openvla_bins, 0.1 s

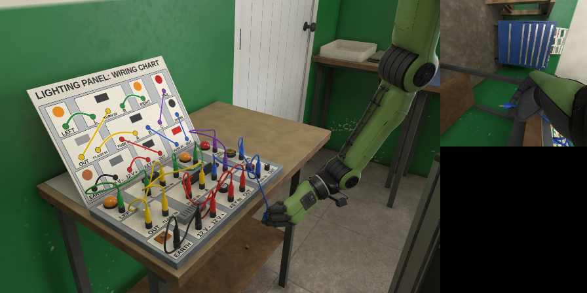R 122 185 886, -77 30 56, -41 45 -80, 0, tips 14 37 124, 17 58 126, 7 45 63, -10 42 56. Camera 1332, 1 -88 -47

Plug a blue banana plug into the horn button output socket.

130 128 127 128 128 128 0 128 128 128 128 128 128 128 128 128 128 128 128
